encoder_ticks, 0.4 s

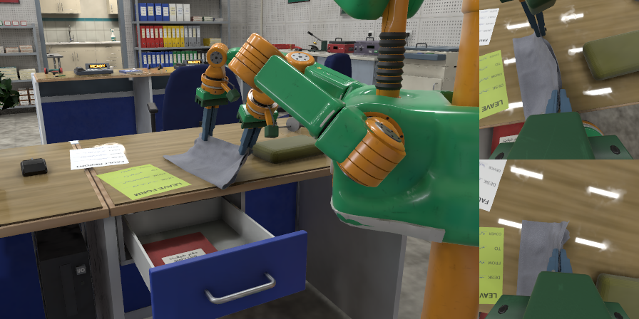R joints 114 29 -113 44 -80 87 -132, 509 -285 201, 22 -15 -96, -59 -81 -1, 3. L joints 124 -10 -104 86 98 -49 52, 365 -177 202, 38 -44 -81, -76 -65 0, 4. Torso joints 580. Camera 67 771 476, 30 -91 -29, -95 -31 -1
3344,2382,766,2554,1142,3034,551,3,3464,1930,863,3029,3163,1490,2639,4,580

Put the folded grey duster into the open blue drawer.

3435,2383,782,2633,1146,3086,702,0,3475,1989,961,2911,3314,1292,2363,6,580
